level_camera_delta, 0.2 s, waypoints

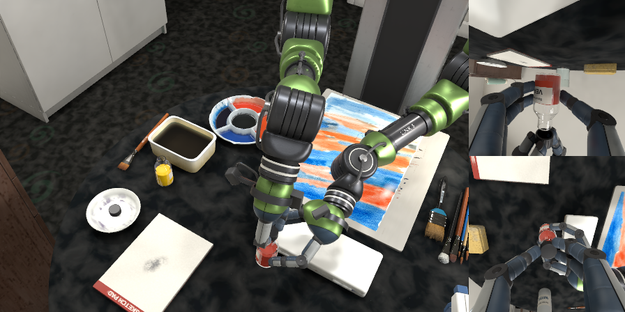R 63 667 411, 0 100 0, 40 -1 92, 18, tips 0 -17 144, 12 17 146, -12 18 146. L 68 738 415, -87 34 -34, 37 0 -93, 31, tips 0 25 144, 12 -24 146, -12 -23 146. Camera 835, 0 75 66, 100 0 0

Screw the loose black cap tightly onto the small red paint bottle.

R500507500500500500485t500511496i500490496m500490496 L500500500500500500485t500467485i500531487m500531485
